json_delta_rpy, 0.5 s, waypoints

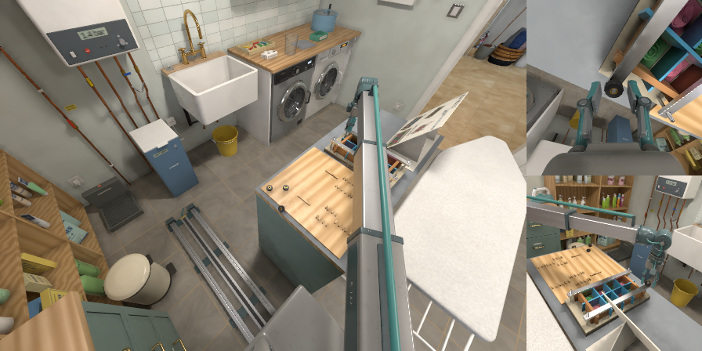R 946 534 947, 0 0 -100, -84 -54 0, 41. Base. Camera 6 225 1613, 42 45 -79, 73 -68 0

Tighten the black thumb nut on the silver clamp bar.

{"arm": {"position": {"x": -0.2, "y": -0.1, "z": 0.0}, "rotation": {"roll": 0.0, "pitch": 0.0, "yaw": 66.4}}}
